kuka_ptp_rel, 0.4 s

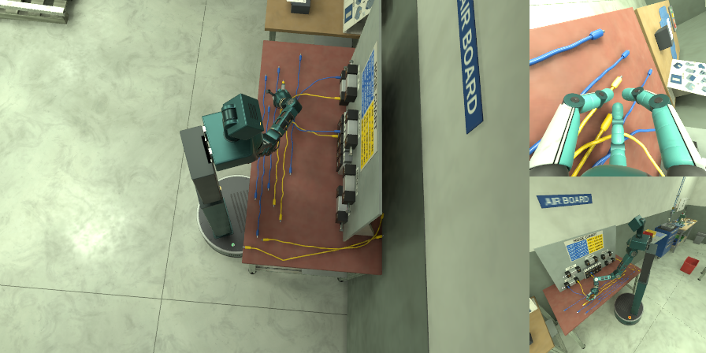R joints -40 22 70 46 -82 12, 410 461 50, 31 78 -54, 91 -7 42, 16, tips 0 -16 152, 14 8 153, -14 8 153. Torso joints 718. Base. Camera -69 -609 2122, 11 28 -95, 96 -28 3

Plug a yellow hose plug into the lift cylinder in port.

PTP_REL {A1 -0.23, A2 1.46, A3 -2.79, A4 -0.26, A5 0.49, A6 -0.98}
GRIP(16.5)
